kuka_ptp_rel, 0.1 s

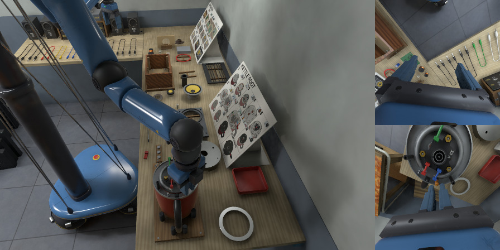R joints 90 35 62 0 -96 1, 76 -773 229, 0 0 -100, 100 -2 0, 14. L joints 12 18 97 0 -114 -3, 521 309 270, 0 0 -100, -16 99 0, 94. Torso joints 827. Base. Camera -175 -1028 841, 50 50 -70, 71 -71 0

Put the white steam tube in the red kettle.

R: PTP_REL {A1 -0.01, A2 0.06, A3 0.62, A4 0.00, A5 -0.69, A6 0.01}
